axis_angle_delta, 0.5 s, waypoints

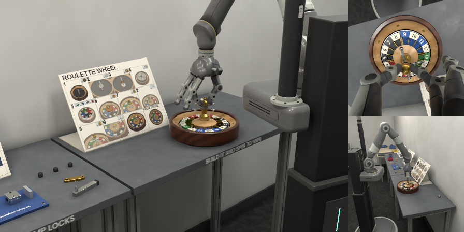R 447 145 143, 0 0 -100, -3 100 0, 18, tips 0 -22 175, 30 98 175, 0 19 177, -30 105 171. Base. Camera -1041 952 701, 85 -39 -35, -41 -91 0

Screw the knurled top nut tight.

position: 0.1 -0.1 0.2; rotation: 0.00 0.00 -1.00 62.9; gripper: 0.3; thumb: 0.0 2.1 -0.9; index: 0.0 -0.3 0.1; middle: 0.0 -2.9 -1.4; ring: 0.0 -0.8 0.4
base: 0.0 0.0 0.0
